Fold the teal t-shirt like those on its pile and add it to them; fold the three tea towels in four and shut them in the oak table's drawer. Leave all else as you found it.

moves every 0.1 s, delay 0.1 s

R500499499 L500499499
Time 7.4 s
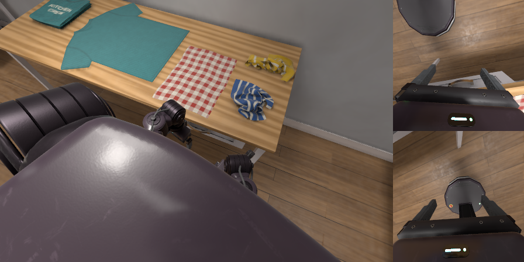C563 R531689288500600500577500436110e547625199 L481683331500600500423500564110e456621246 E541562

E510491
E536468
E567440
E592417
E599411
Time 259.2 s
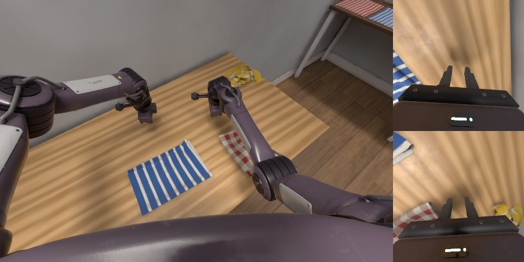C558 R519673382497597525488475596030e550612281 L447673372497597525489475596030e423564297 E494557

B505507488
hold
hold
hold
hold
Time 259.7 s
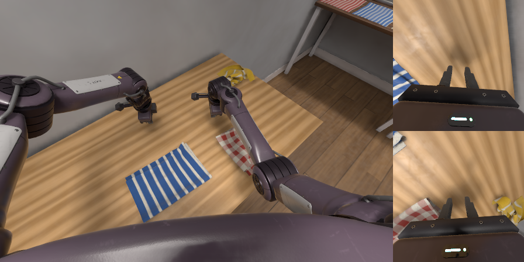C558 R518673382497597525488475596030e549612283 L447673372497597525489475596030e422564297 E494557

hold
hold
hold
hold
hold
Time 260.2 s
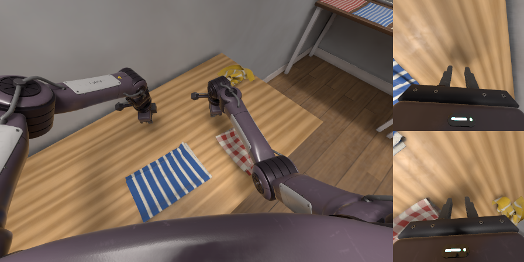C558 R518673382497597525488475596030e550612283 L447673372497597525489475596030e423565297 E494557

R500499495500502501500 L502499497500502500500
R499500491499504501500 L505500495499504500500
R498501483499506503500 L509502492498507501500
R497502476498509504500 L513503489498510502500
R496503470498512505500 L516504485497512502500
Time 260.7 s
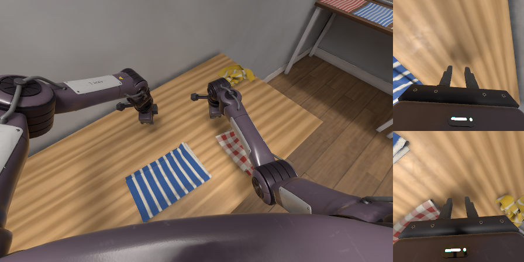C558 R518674377495597524496476597030e550616276 L450674370498597523497477597030e424564297 E494557

R495503467497514506500 L517504484496514502503
R495504466497515506500 L518504485496515501500
R495504467497514505503 L518505485496515501500
R495504467497514505500 L517505485496515502500
R495504467497514506500 L519505484496515502500
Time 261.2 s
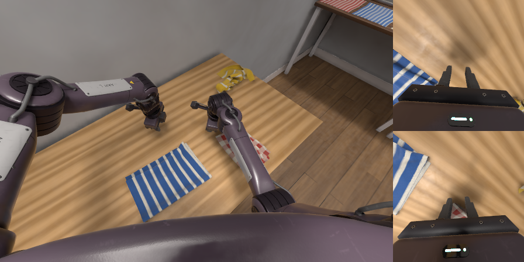C558 R515676360491598520525482595030e549623260 L459677363500599516525485596033e428564299 E494557

R495504466497514506500 L519505485497515502500
R496504466497514506504 L518505484497515502500
R495504467497514506500 L518504485496514501500
R495504467497515505500 L518505485496514501503
R495504467497514505500 L518505485496515502500
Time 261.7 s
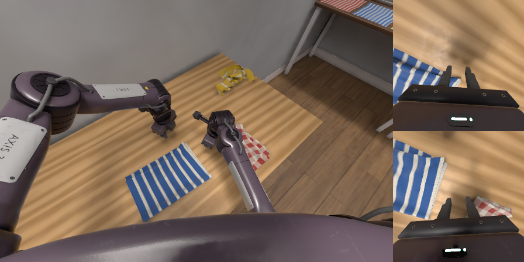C558 R512678342485597518552492585034e548626243 L469680356501600509551492586033e435565300 E494557

R496505467497514506500 L518505485496515502500e518508500
R495504466497514506500 L518505484496515502500e516511499
R495503468497513505500 L517505485497514502500e515510498
R496502481498508503500 L510502491498508501500
R499501494e502499498
